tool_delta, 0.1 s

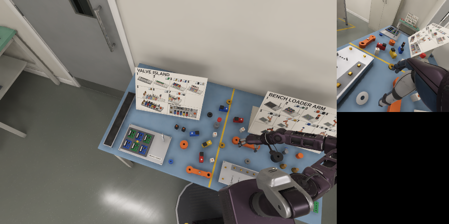R 402 1158 293, -7 97 -25, -92 3 40, 73, tips 12 -4 105, 20 82 105, 5 83 105, -8 34 56, -18 33 50. Base. Camera 2076, -3 91 41, 100 3 0

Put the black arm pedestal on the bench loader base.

R500502500500500500501t500501500i500501500m500500500r500500499l501500500 B480464485
